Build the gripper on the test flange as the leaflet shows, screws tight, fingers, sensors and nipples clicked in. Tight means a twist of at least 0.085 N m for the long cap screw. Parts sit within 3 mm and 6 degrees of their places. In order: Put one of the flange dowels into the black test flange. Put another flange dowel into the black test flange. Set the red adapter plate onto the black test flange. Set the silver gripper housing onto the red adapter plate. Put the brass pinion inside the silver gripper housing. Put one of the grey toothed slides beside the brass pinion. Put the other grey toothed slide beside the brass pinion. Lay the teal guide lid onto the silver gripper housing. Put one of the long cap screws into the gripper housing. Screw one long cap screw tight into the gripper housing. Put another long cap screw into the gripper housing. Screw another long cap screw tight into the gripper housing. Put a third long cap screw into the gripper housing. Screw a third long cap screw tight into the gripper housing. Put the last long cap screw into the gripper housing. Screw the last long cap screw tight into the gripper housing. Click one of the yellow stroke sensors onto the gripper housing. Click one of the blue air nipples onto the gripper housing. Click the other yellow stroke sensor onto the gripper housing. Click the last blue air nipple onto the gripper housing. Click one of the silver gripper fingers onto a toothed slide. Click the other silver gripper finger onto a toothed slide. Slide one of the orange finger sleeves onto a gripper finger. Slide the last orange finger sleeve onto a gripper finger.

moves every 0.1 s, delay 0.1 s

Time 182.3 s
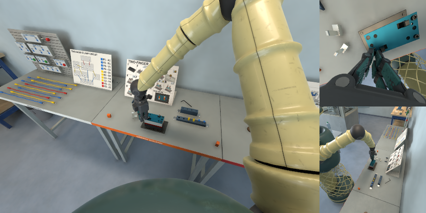C545 R471651378500600500547500412008e545504350 E494545

R497500504500535500500
R497500505500540500500
R498500505500537500500
R499500504501530500500
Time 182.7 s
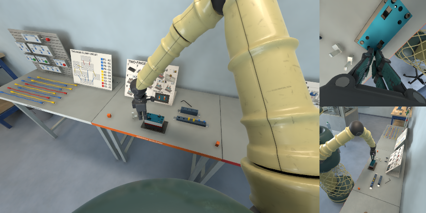C545 R471651380501600499496499400008e537500347 E494545

R499500502501518500500
R499500501
hold
hold
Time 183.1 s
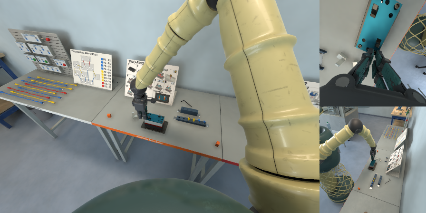C545 R471651381501600500480500402008e534498345 E494545

R499500500500501500514
R499500500500501500505
hold
hold
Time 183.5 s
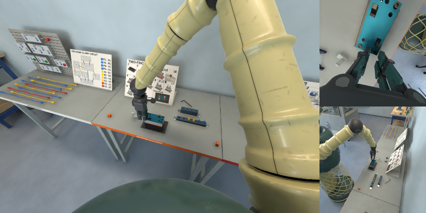C545 R471651381501600500480500402013e534498345 E494545

hold
hold
R500500499500493500500
R500500497500480500500
R500500495500471500506
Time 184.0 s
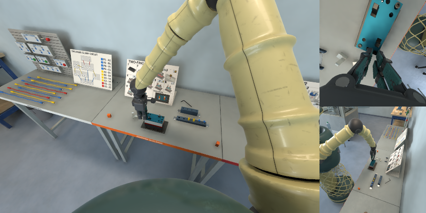C545 R471651381501600500484500401013e535499346 E494545

R501500495500468500500
R500500496500475500483
R500500498500489500500
hold
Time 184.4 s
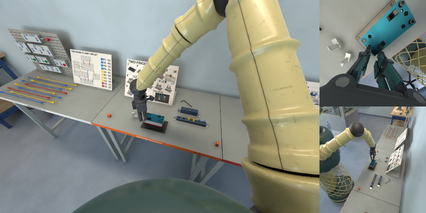C545 R471651379501600500528500404010e542502349 E494545

hold
hold
hold
R499500501500509500500
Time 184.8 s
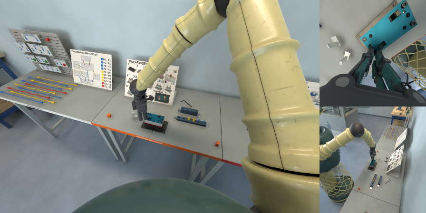C545 R471651379501600500528500404008e542502349 E494545

R499500503500519500500
R499500504500527500500
R500500505500531500500
R500500504501528500500
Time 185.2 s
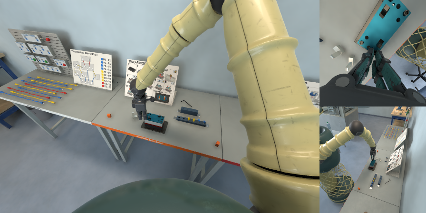C545 R471651381501600499491499400008e537500347 E494545

R501500503501523500500
R501500502501514500500
R500501500
hold
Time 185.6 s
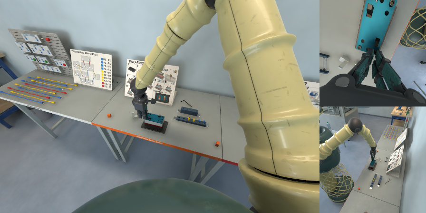C545 R471651382500600501470501405008e532498344 E494545

hold
R500501500500500500514
R500501500500500500509
hold
hold
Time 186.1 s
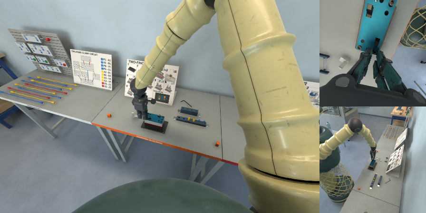C545 R471651382501600500469501405018e532498344 E494545

R500498499
R500494499
R501488500
R502482500
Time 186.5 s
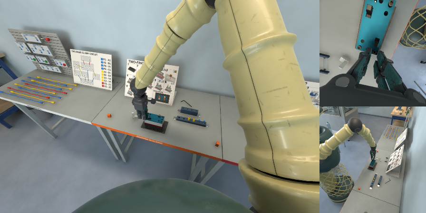C545 R471650381501600501469501405018e533496343 E494545

R510481501500498500505
R522484502499496500500
R536489504499495500500
R547495506500494500500
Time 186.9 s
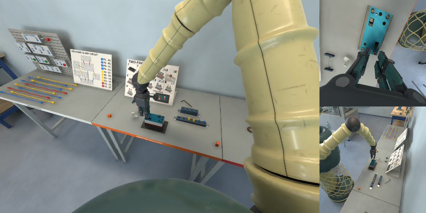C545 R478642382501600500473500404023e545492341 E494545

R553501505500492500500
R554504505500492500500
R554506506500493499503
R554508506500492499500
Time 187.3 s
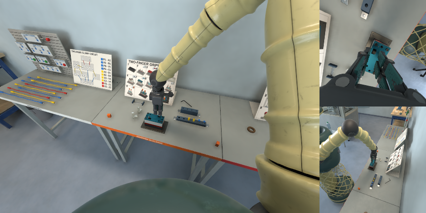C545 R501643384500600500484500401023e565492340 E494545

R553510506500492499503
R552513505500493499500
R550515504500493499500
R547516505500493499500
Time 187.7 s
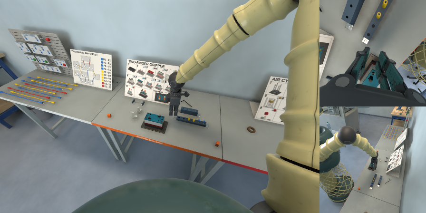C545 R525648386500600500496500400027e583496339 E494545

R539514504500494499500
R527510503500496500500
R514506501500498500505
R505502500
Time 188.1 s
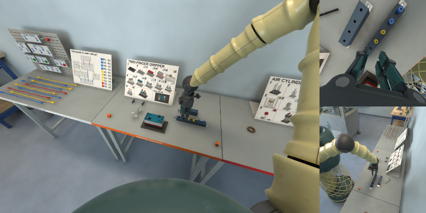C545 R539653387500600500504500400027e592500338 E494545

hold
hold
hold
hold
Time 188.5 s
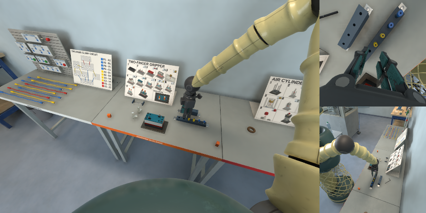C545 R541654387500600500504500400032e593500338 E494545

hold
R501503500500500500495
R504508500500500500490
R506514500
R506518501501500500500
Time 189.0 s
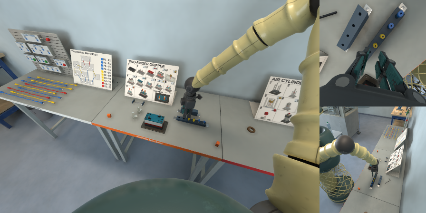C545 R542656387500600500504500400023e593502340 E494545

R504518500
R502515499
R501509500
R500505500
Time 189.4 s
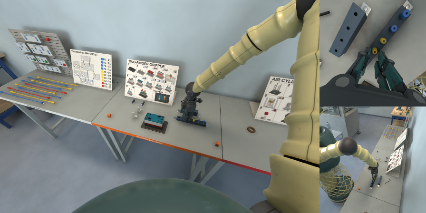C545 R544664387501600500504500400022e591505343 E494545

hold
hold
R499499500500500500477
hold
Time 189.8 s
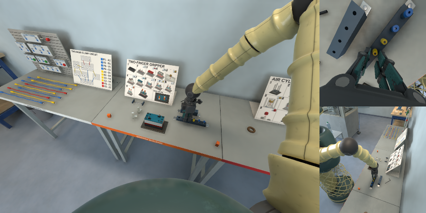C545 R544665387501600500504500400022e591506343 E494545

R500500500
hold
hold
hold
R500497500
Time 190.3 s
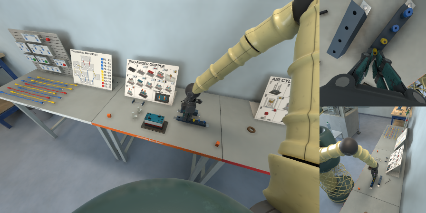C545 R544664388500600500504500400011e591506343 E494545

R500492500
R500484500
R499478500
R499475500
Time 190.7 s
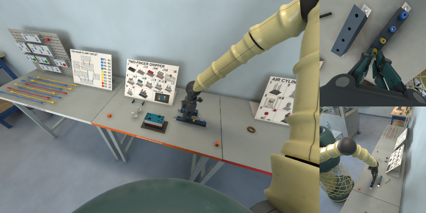C545 R544660388500600500504500400011e592504341 E494545

R498475499500499500500
R490476496500494500500
R480478492499489500500
R468481488499482499500
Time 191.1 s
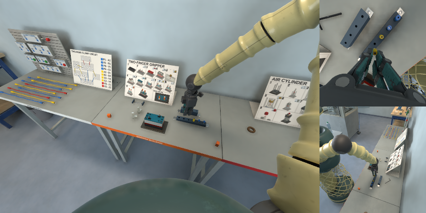C545 R539648386500600500513500401011e595497335 E494545

R458484484500475500500
R452488482500472500500
R450490480500471500500
R450493480500470500500
